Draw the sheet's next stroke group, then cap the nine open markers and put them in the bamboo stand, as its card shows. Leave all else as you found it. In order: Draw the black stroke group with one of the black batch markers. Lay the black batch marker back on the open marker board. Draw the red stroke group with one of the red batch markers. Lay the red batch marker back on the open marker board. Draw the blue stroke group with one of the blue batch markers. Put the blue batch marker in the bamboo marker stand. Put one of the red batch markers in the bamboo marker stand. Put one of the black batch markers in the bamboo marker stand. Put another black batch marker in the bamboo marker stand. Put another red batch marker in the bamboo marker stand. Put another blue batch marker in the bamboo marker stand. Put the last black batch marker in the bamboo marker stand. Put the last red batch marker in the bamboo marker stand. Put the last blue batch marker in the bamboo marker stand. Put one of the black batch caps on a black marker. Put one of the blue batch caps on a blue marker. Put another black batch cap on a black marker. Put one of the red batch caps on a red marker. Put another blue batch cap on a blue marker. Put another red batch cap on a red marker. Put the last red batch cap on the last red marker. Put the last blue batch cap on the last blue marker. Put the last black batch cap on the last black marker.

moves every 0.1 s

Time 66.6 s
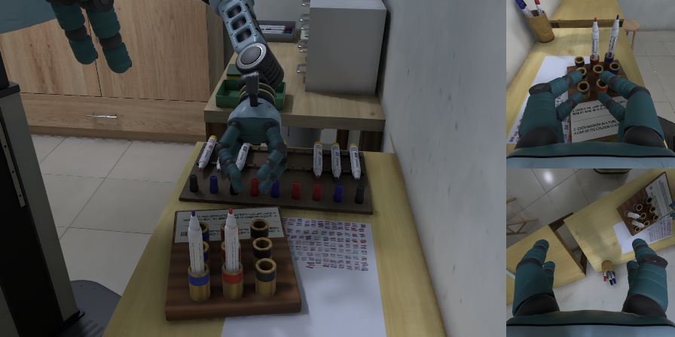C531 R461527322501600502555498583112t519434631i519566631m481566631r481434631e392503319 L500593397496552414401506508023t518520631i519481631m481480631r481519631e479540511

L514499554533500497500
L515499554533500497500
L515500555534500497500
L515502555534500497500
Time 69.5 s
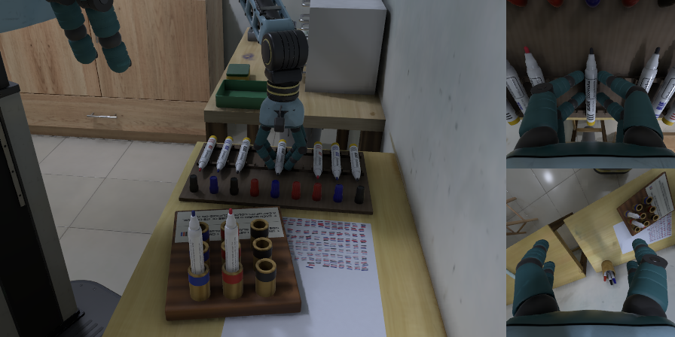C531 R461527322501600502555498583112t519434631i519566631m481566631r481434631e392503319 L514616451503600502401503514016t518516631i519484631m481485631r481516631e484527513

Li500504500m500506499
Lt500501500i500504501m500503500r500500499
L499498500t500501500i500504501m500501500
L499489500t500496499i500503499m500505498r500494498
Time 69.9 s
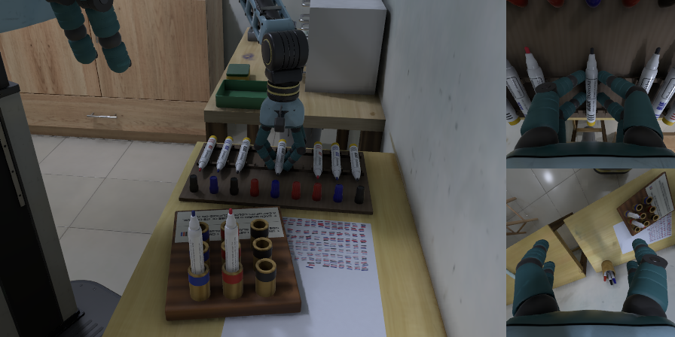C531 R461527322501600502555498583112t519434631i519566631m481566631r481434631e392503319 L514616451503600502401503514014t518517631i519486632m481486632r481517631e484527513

L499477499t500491497i500508496m500511495r500487496
L499462495497499500500t500487495i500514493m500517492r500482493
L498453489492498501500i500515492m500517492r500483493
L498453478484496503500
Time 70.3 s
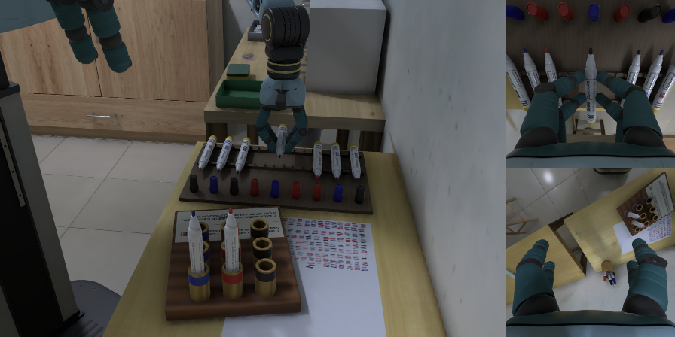C531 R461527322501600502555498583112t519434631i519566631m481566631r481434631e392503319 L514604449503600496401504513011t519514630i519486631m481487631r481514631e483524516

L498458468477494505500i500515493
L497468460472493506500
L496475456470492506500
L495479454469492506500
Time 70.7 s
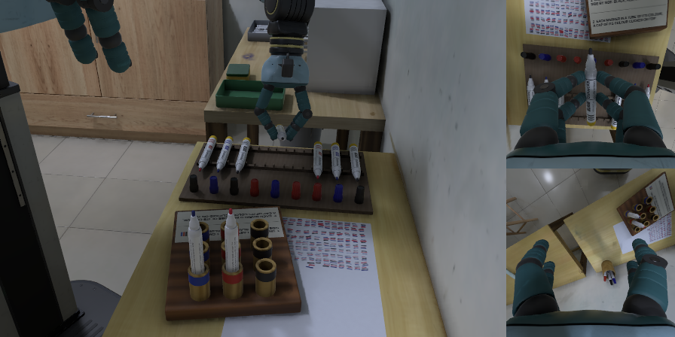C531 R461527322501600502555498583112t519434631i519566631m481566631r481434631e392503319 L513593435499594466400500504011t519514630i519486630m481487631r481514631e481521519

L495479453468491506500
L496480453468491506500
L497481452468491506500
L497484451468492505500e502512493
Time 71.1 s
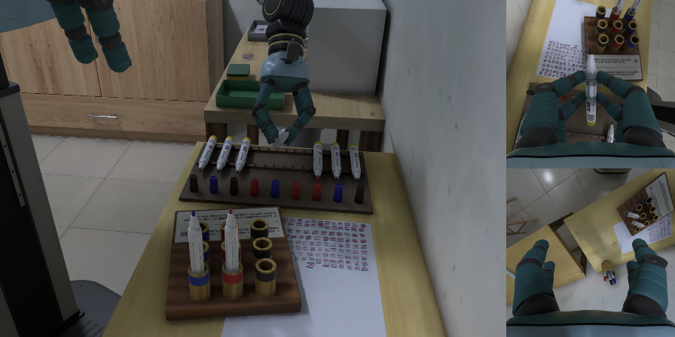C531 R461527322501600502555498583112t519434631i519566631m481566631r481434631e392503319 L512587418497576435400493496011t519514630i519486630m481487631r481514631e481523520

L495486450467492505500
L495489449468491505500
L496491448468491506500
L496494446468491505500
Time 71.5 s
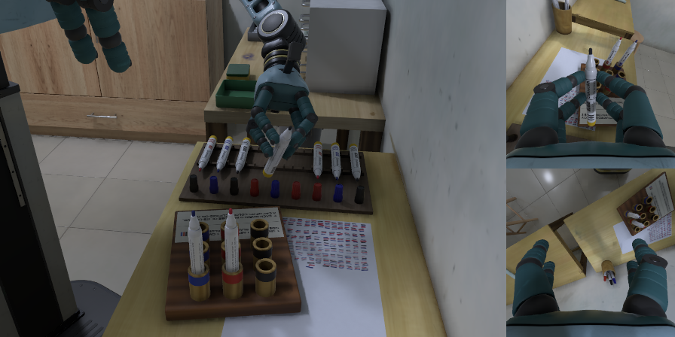C531 R461527322501600502555498583112t519434631i519566631m481566631r481434631e392503319 L511582400500548412402484491011t519514630i519486630m481487631r481514631e481530516

L496497445468491505500
L496499443469490505500
L496502443471490506500
L497507445476491505500e457566438
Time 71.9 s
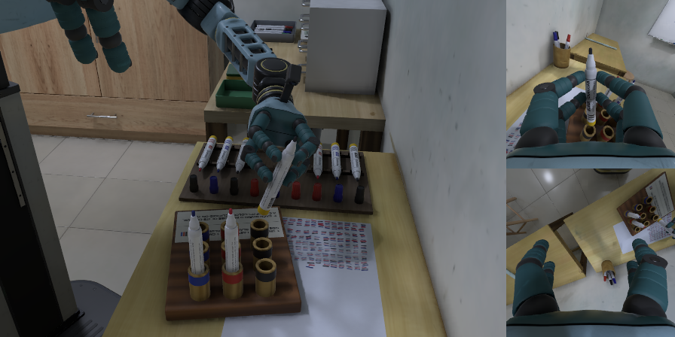C531 R461527322501600502555498583112t519434631i519566631m481566631r481434631e392503319 L510581380506515401404475490011t519514630i519486630m481487631r481514631e474553503

L498510449482493504500e463549437
L498512457
L498510467495498501500
L499507480
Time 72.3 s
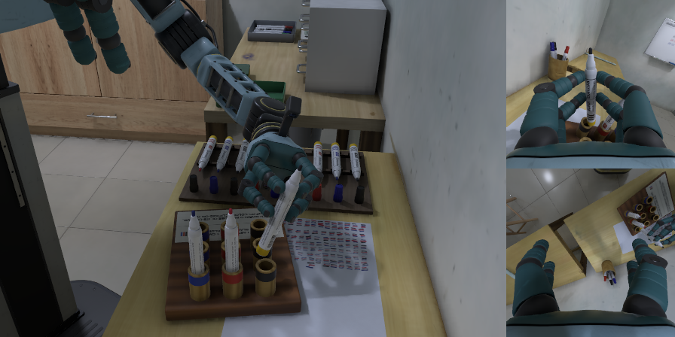C531 R461527322501600502555498583112t519434631i519566631m481566631r481434631e392503319 L510584366510503401405471489011t519514630i519486630m481487631r481514631e464566485

hold
L499501498500499500500
hold
hold
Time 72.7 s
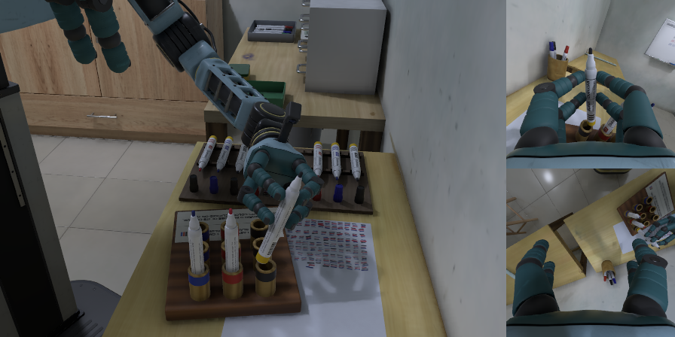C531 R461527322501600502555498583112t519434631i519566631m481566631r481434631e392503319 L510585364511503401405471489011t519514630i519486630m481487631r481514631e464566482

hold
L500501501
L500503501501500499500
L500505501501500498500
L501506501
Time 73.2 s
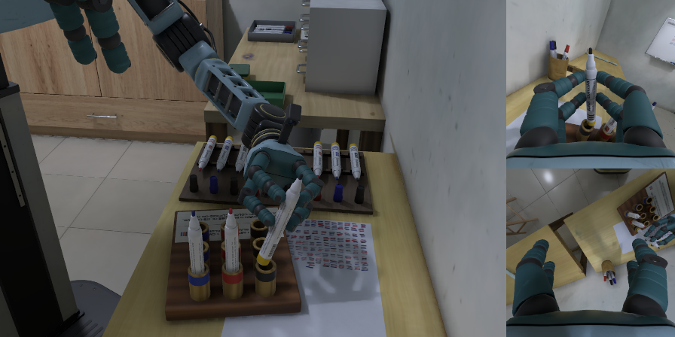C531 R461527322501600502555498583112t519434631i519566631m481566631r481434631e392503319 L510586364511504401405472489011t519514630i519486630m481487631r481514631e464566481

L501506501500500498500
L500505501500500497500
L498504500500500494500
L497502501501500492500
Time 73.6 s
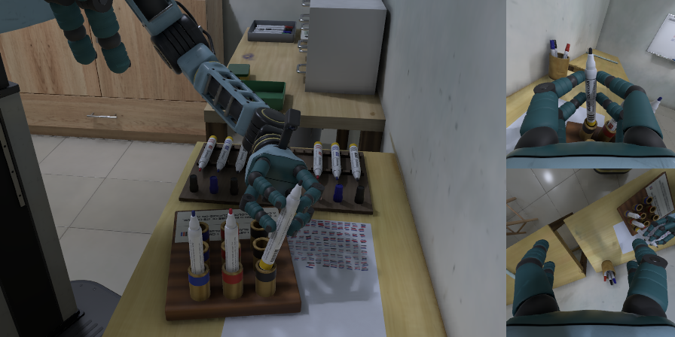C531 R461527322501600502555498583112t519434631i519566631m481566631r481434631e392503319 L511588364511503401404475489011t519514630i519486630m481487631r481514631e463567480

L494501500501500490500
L493499500501500490500
L493500500501500490500
L493500500501500491500
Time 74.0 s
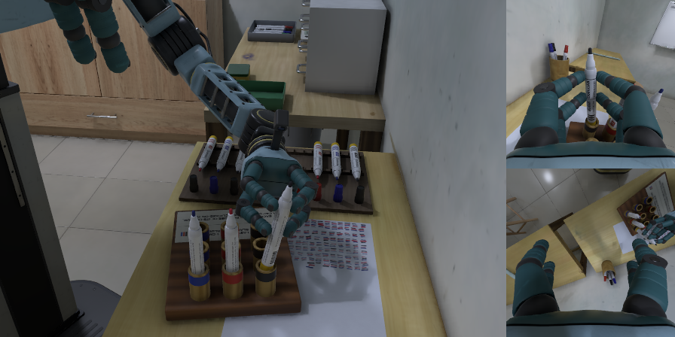C531 R461527322501600502555498583112t519434631i519566631m481566631r481434631e392503319 L509588364511504401402486488011t519514630i519486630m481488631r481515631e461568480

L493501500500500491500t500491497i500516493r500484494
L493502500500500491500
L493503500500500492500
L494504500500500493500
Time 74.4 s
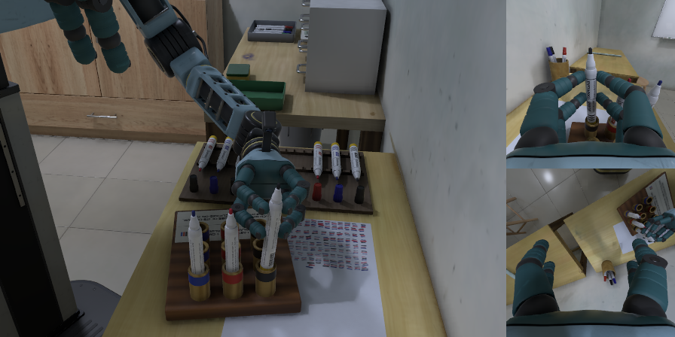C531 R461527322501600502555498583112t519434631i519566631m481566631r481434631e392503319 L507589364512503401401496488011t519514631i519487630m481488631r481515631e459569480

L496505500500500495500
L497506500500500496500
L497507500500500497500
L497507500500500497500
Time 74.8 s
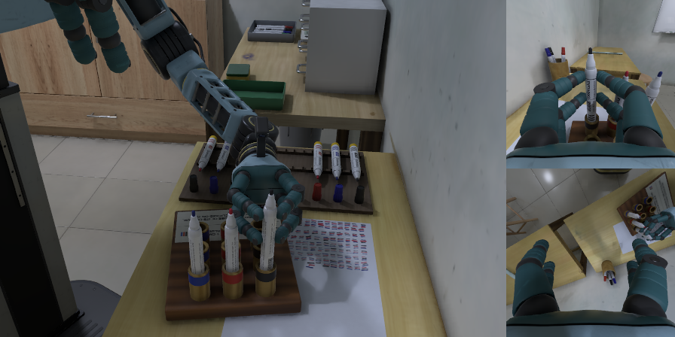C531 R461527322501600502555498583112t519434631i519566631m481566631r481434631e392503319 L506591364512503401401502488011t519514631i519487630m481488631r481515631e458570479

L498507500500500497500
L498506500
L499506500
L499506500
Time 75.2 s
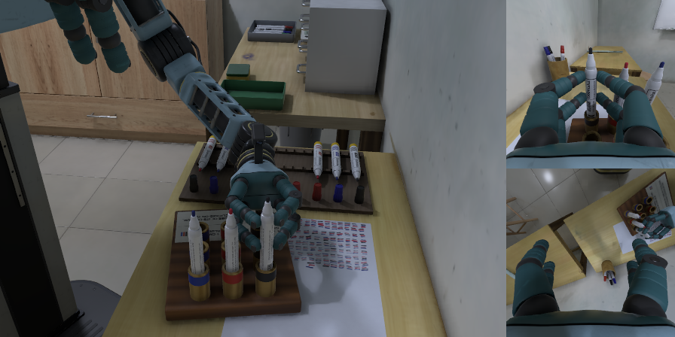C531 R461527322501600502555498583112t519434631i519566631m481566631r481434631e392503319 L505593364512502401401504488011t519514631i519487630m481488631r481515631e456571478

L499507500
L499506500
L499506500
L499506500
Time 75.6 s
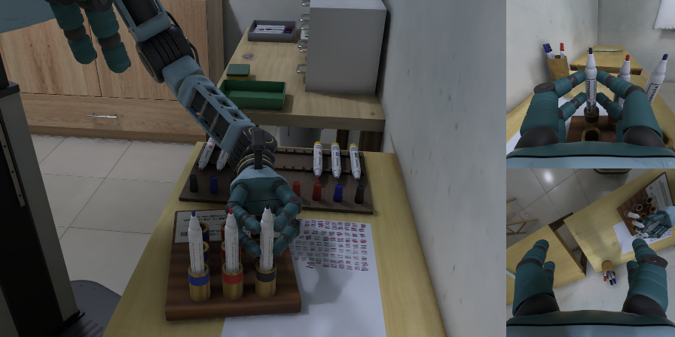C531 R461527322501600502555498583112t519434631i519566631m481566631r481434631e392503319 L505596364512502401401504488011t519514631i519487630m481488631r481515631e456571476

L499506500
hold
hold
hold
L500498500t500492497i500513494m500513494r500487495
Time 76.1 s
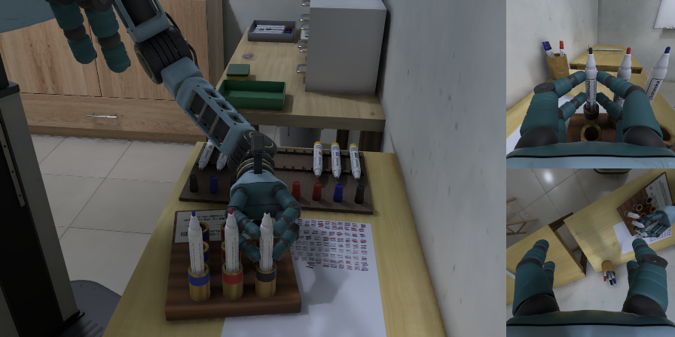C531 R461527322501600502555498583112t519434631i519566631m481566631r481434631e392503319 L505597364512502401401504488011t519514631i519487630m481488631r481515631e455571476

Lt500497499i500505498m500505498r500495498
Lt500501500i500499500m500499500r500501500
L499497502500500500500t500503500i500497500m500497500r500503500
L499495510t500504500i500496500m500496500r500504500
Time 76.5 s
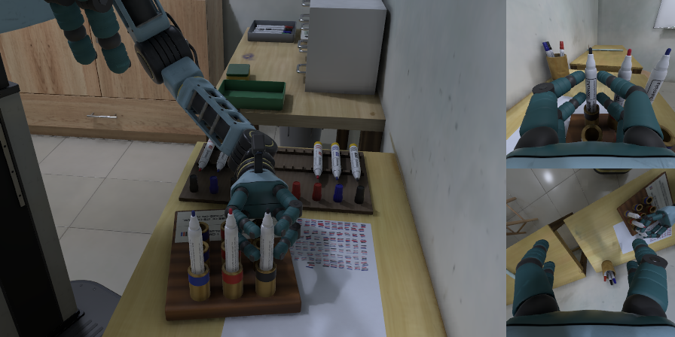C531 R461527322501600502555498583112t519434631i519566631m481566631r481434631e392503319 L505597364512503401401504488016t519516631i519484631m481485631r481517631e455571476

L498493521501500500500
L496490536506500500500m500496500e509493546
L494488547512501499500t500501500e521482564
L492489552520503499500t500501500i500499500
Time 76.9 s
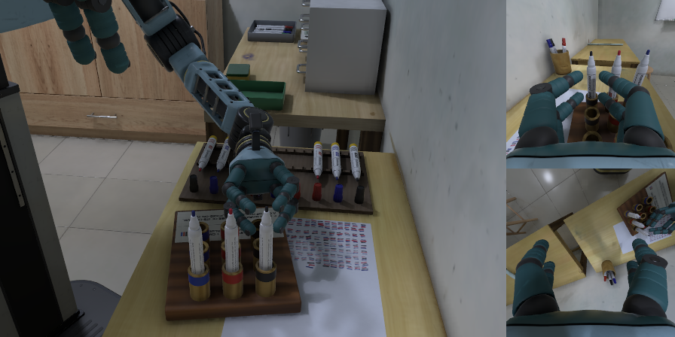C531 R461527322501600502555498583112t519434631i519566631m481566631r481434631e392503319 L504594376512512401401506489021t519519631i519482631m481481631r481520631e458569489

L492491552525504500500
L492494548527504500500
L494496545527503500500
L495497547527503500500i500499500e547410522
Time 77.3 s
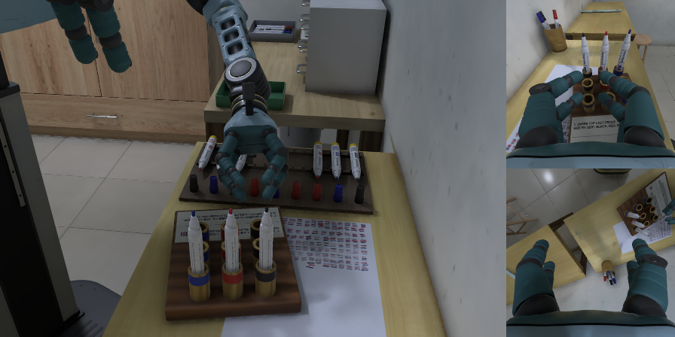C531 R461527322501600502555498583112t519434631i519566631m481566631r481434631e392503319 L501593391508541409400509496022t519519631i519481631m481481631r481520631e477546509

L497497553528502500500
L498497557530502500500
L497499558532501500500
L496501557533502500500
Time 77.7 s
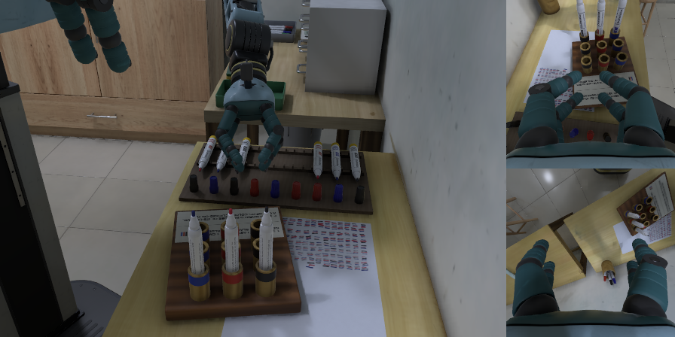C531 R461527322501600502555498583112t519434631i519566631m481566631r481434631e392503319 L500593410506568427400509500023t519520631i519480631m481481631r481520631e482524517

L495503556534503500500
L495504556534503500500
L495505557534503500500
L495507558534503499500
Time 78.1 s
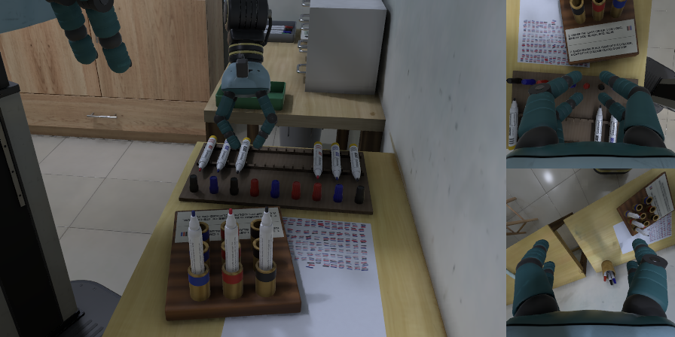C531 R461527322501600502555498583112t519434631i519566631m481566631r481434631e393503319 L498595430504590458400507506023t519520631i519480631m481481631r481520631e479518523

L494510559534504499500
L493515557533504500500
L494524551529503500500
L495530540523502500500
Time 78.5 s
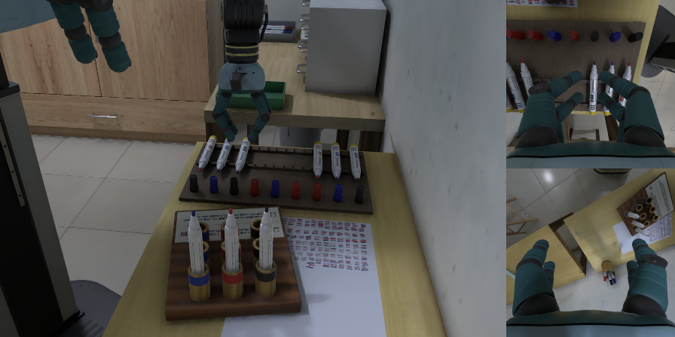C531 R461527322501600502555498583112t519434631i519566631m481566631r481434631e392503319 L496601449503600491401504512023t519520631i519480631m481481631r481520631e478518524

L497531525516501500500
L498526513e508507488
L499515505
hold
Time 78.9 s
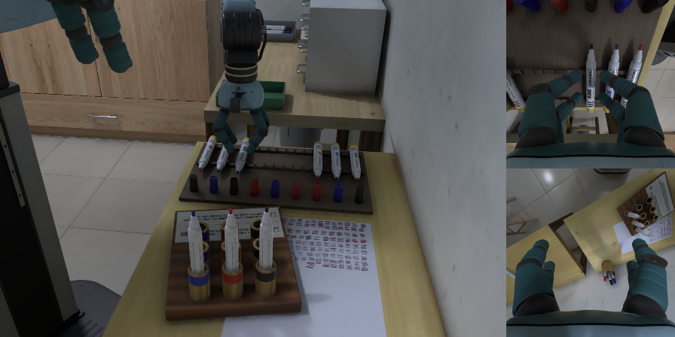C531 R461527322501600502555498583112t519434631i519566631m481566631r481434631e393503319 L495609454503600501401503513023t519520631i519480631m481481631r481520631e480520521

L499501501
hold
hold
L499508499
L499516498
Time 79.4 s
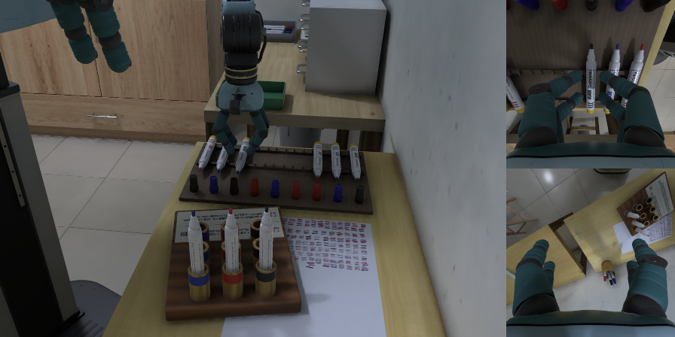C531 R461527322501600502555498583112t519434631i519566631m481566631r481434631e392503319 L495610454503600501401503513023t519520631i519480631m481481631r481520631e481520521

L499521499
L499520500
L499513501
L499507501500500499500
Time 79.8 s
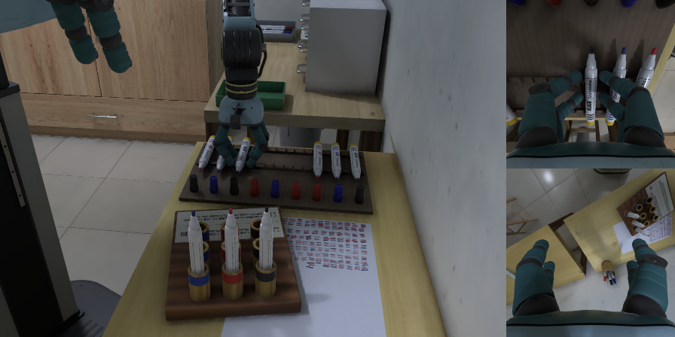C531 R461527322501600502555498583112t519434631i519566631m481566631r481434631e392503319 L495617454503600501401503513023t519520631i519480631m481481631r481520631e482523518

hold
hold
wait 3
L498499500t500496500i500504500m500505500r500496500
L498499499
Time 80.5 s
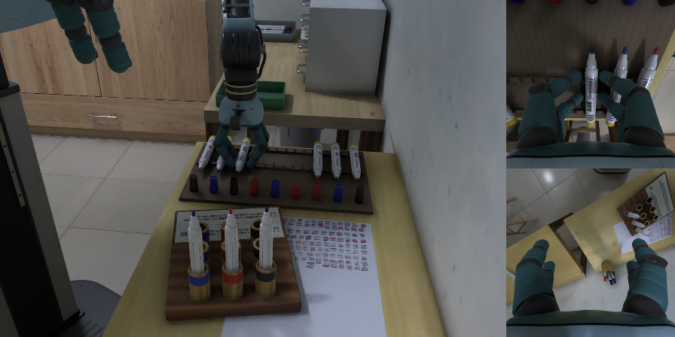C531 R461527322501600502555498583112t519434631i519566631m481566631r481434631e392503319 L495617454503600502401503513022t519519631i519481631m481481631r481519631e482523518

L498500499t500496500r500496500
Lt500496500i500504500m500505500r500496500
Lt500495500i500504500m500499500r500496500
L499498500t500501500i500504500m500499500r500501500
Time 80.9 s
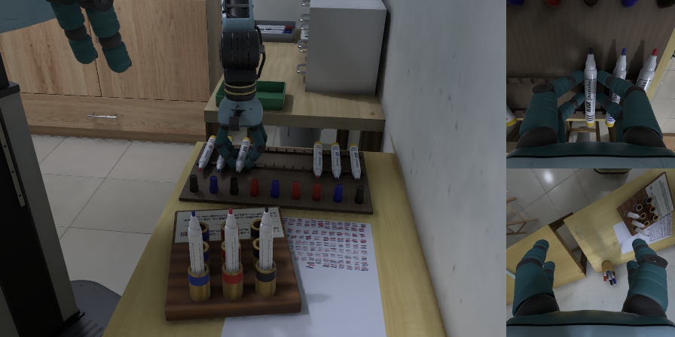C531 R461527322501600502555498583112t519434631i519566631m481566631r481434631e392503319 L495617453504600502401503513013t519514631i519485631m481485631r481515631e482523518

L499489501t500497498i500505498m500507497r500495498
L499477500499500500500t500493497i500511496m500515495r500489496
L501462496496498500500t500489495i500515493m500518493r500484493
L503453489491496500500m500515494r500484493
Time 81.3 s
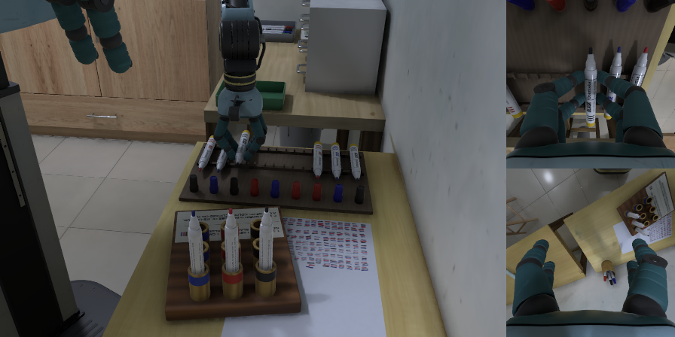C531 R461527322501600502555498583112t519434631i519566631m481566631r481434631e392503319 L495611453504600500401504513011t519514630i519486631m481487631r481514631e481521521

L505454479483493501500t500490496
L505460469476491501500
L505468463471489501500t500491497
L505474462469488501500
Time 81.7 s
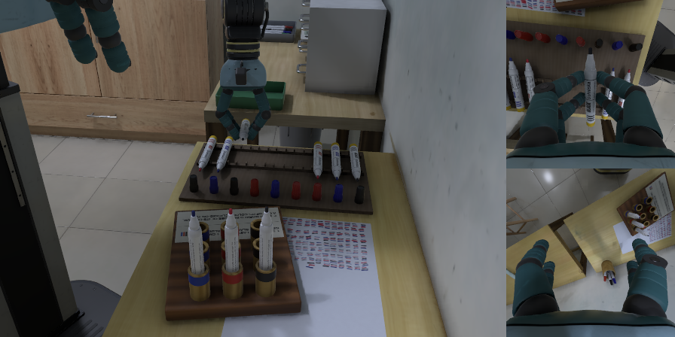C531 R461527322501600502555498583112t519434631i519566631m481566631r481434631e392503319 L497597444504597477400505503011t519513630i519486630m481487631r481514630e477516526

L504478461469487501500
L504480460468487501500
L504482459468487500500
L505483458468487500500
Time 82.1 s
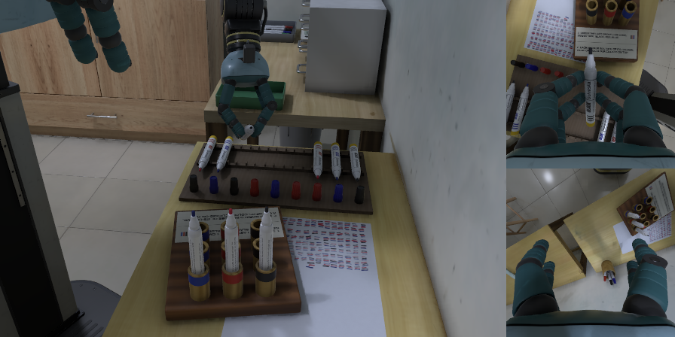C531 R461527322501600502555498583112t519434631i519566631m481566631r481434631e393503319 L499590430509584446401502486011t519513630i519486630m481487631r481514630e475516528

L505485458468487500500
L505486458468488500500
L503488458469489500500
L500490458470490501500
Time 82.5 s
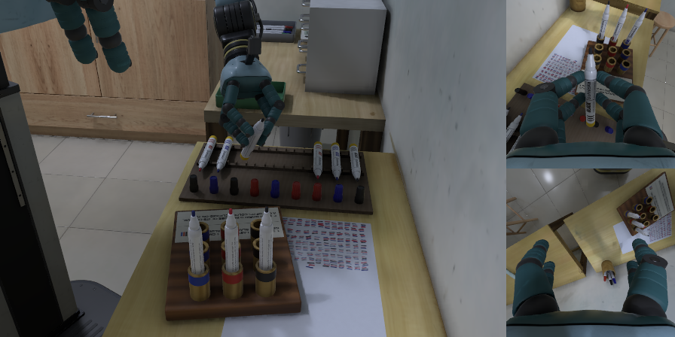C531 R461527322501600502555498583112t519434631i519566631m481566631r481434631e393503319 L501585415520560422404495472011t519513630i519486630m481487631r481514630e476520526

L499491457470491501500
L501492457470489501500
L506495457469487501500
L510499457469485501500
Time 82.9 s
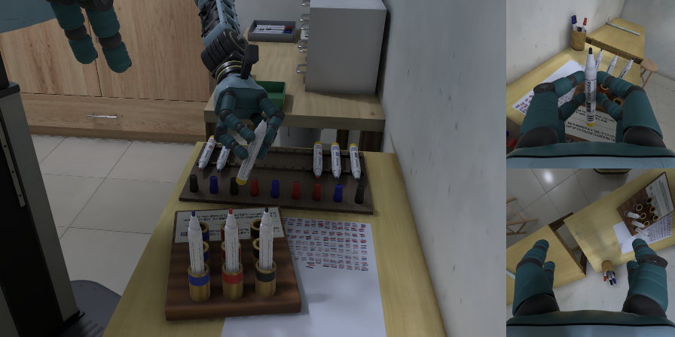C531 R461527322501600502555498583112t519434631i519566631m481566631r481434631e392503319 L501581399527531409407483467011t519513630i519486630m481487631r481514630e469544521

L512505457472486501500
L513510455478488501500
L511511458485492500500
L509509463492495500500
